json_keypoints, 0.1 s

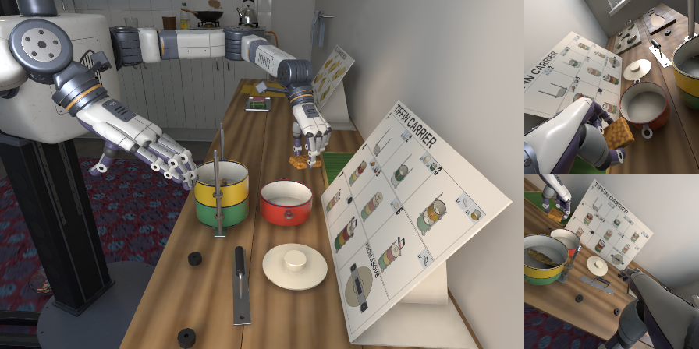R 500 -219 202, 0 0 -100, 96 29 0, 96, tips 15 -35 108, 21 127 109, 4 129 110, -13 129 106, -31 124 85. L 653 174 101, 1 -4 -100, -74 67 -3, 29, tips 15 -14 124, 15 -73 125, 6 -44 67, -10 -41 60, -21 -40 55. Base. Camera 867 -586 473, -35 81 -47, 91 41 1
{"right": {"points": [499.9, -218.9, 322.4, 444.1, -236.3, 202.6, 555.0, -202.3, 202.2], "thumb": [14.9, -34.7, 107.8], "index": [21.2, 127.5, 109.0], "middle": [3.8, 128.8, 109.9], "ring": [-13.0, 129.1, 105.8], "little": [-30.5, 123.7, 85.1]}, "left": {"points": [651.6, 178.9, 221.3, 634.4, 190.5, 100.6, 670.9, 157.6, 102.3], "thumb": [14.7, -14.1, 124.0], "index": [15.2, -72.8, 125.3], "middle": [6.1, -43.6, 67.4], "ring": [-9.7, -41.0, 60.2], "little": [-21.4, -40.5, 54.8]}, "base": [0.0, 0.0, 0.000]}

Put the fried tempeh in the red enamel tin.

{"right": {"points": [499.8, -219.2, 322.3, 444.0, -236.5, 202.5, 554.9, -202.5, 202.1], "thumb": [14.9, -34.9, 107.6], "index": [21.2, 127.2, 109.2], "middle": [3.8, 128.8, 109.8], "ring": [-12.9, 129.2, 105.7], "little": [-30.6, 123.7, 85.1]}, "left": {"points": [645.7, 128.4, 220.4, 636.9, 137.6, 99.8, 657.4, 110.3, 101.1], "thumb": [14.8, -19.3, 123.5], "index": [15.2, -67.9, 124.6], "ring": [-9.8, -41.2, 59.8], "little": [-21.1, -40.5, 54.9]}}
